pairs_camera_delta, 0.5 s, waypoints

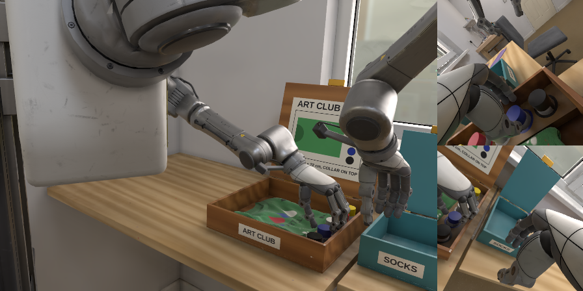R 300 128 718, -2 97 24, 75 -14 64, 49, tips 13 18 134, 25 84 135, 7 83 135, -11 84 131. L 254 189 906, 20 97 14, -75 6 66, 39, tips 14 -22 134, 24 -74 135, 7 -79 136, -11 -72 132. Base. Camera 471, 2 -97 -25

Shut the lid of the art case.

R: position x=+0 y=+0 z=+0 grip=+1 thumb thumb_x=+0 thumb_y=+0 thumb_z=+0 index index_x=+0 index_y=+0 index_z=+0 middle middle_x=+0 middle_y=+0 middle_z=+0 ring ring_x=+0 ring_y=+0 ring_z=+0 | L: position x=-1 y=-69 z=-4 rotation rx=+0.7 ry=-2.1 rz=-0.5 grip=+3 thumb thumb_x=+0 thumb_y=+0 thumb_z=+0 index index_x=+0 index_y=-5 index_z=+0 middle middle_x=+0 middle_y=-1 middle_z=-1 ring ring_x=+0 ring_y=-8 ring_z=+0 | base forward=+0 left=+0 turn_left=+0.0
